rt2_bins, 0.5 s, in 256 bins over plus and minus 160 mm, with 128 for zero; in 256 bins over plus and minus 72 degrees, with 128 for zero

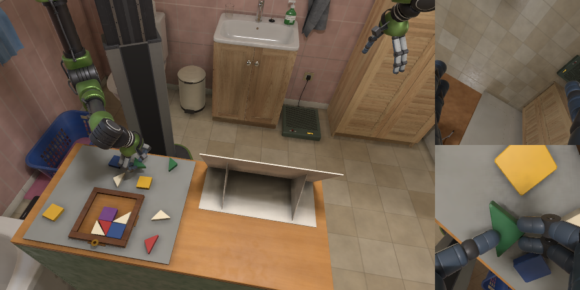R 421 -109 52, 0 -1 -100, 48 -87 1, 17, tips 0 -17 128, 12 18 131, -12 18 131. L 545 752 415, 10 10 -99, -99 0 -10, 126, tips 0 75 145, 12 -74 147, -12 -74 147. Base. Camera 1108 -77 897, -60 26 -75, 36 93 3

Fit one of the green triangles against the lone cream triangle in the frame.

0 172 103 134 129 128 65 250 128 128 128 128 128 128 128 128 128 128 128 128 128 128 128 0 128 128 128 128 128 128 128 128 128 128 128 128
